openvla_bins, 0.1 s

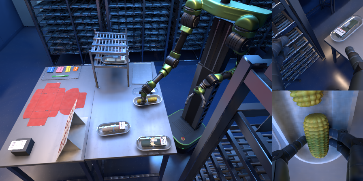R 59 104 1696, -15 74 66, 13 67 -73, 40, tips 0 -29 145, 12 29 146, -12 29 146. L 449 110 1280, -37 90 -21, -75 -15 65, 116, tips 0 68 146, 12 -66 147, -12 -66 147. Base. Camera 1289, 0 -72 -69

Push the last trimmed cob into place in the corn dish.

130 127 129 128 125 125 52 128 128 128 128 128 128 128 128 128 128 128 128 128 128 128 235 128 128 128 128 128 128 128 128 128 128 128 128
